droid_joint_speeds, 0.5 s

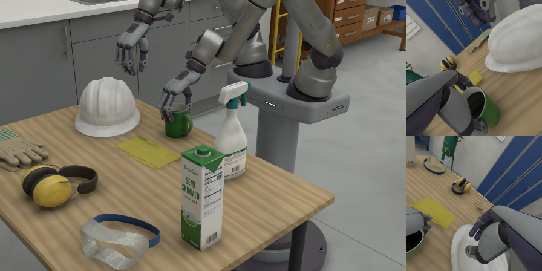R joints -22 35 98 -50 29 47, 603 -83 200, -7 1 -100, 98 17 -7, 20, tips 16 33 137, 24 70 138, 6 70 138, -14 71 134. L joints -17 41 125 -123 31 129, 535 49 75, -1 0 -100, -100 1 1, 70, tips 17 -9 137, 26 -95 138, 5 -96 138, -15 -89 134. Camera 1331 1250 699, -54 -72 -44, -80 60 2

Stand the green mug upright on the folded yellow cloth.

[0.00, 0.00, 0.00, 0.00, 0.00, 0.00, 0.81, 0.000, 0.000, 0.000, 0.000, 0.000, 0.000, 0.000, 0.000, 0.000, 0.000, 0.000, 0.000, -0.04, -0.08, -0.08, 0.29, -0.07, -0.29, 0.48, 0.000, 0.000, 0.000, 0.000, 0.000, 0.000, 0.000, 0.000, 0.000, 0.000, 0.000, 0.000]
